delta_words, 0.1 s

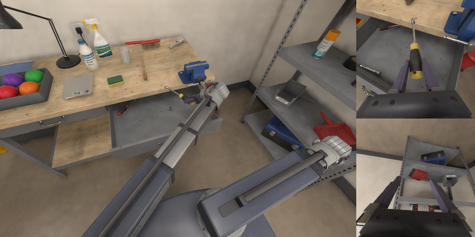R 645 637 300, 59 76 27, -42 0 91, 80. L 57 623 621, -52 70 48, 68 0 74, 33. Camera 1564, 0 79 62, 100 0 0

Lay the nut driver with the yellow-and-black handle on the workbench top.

R right 0 L left 6 away 7 cw 1 close 11
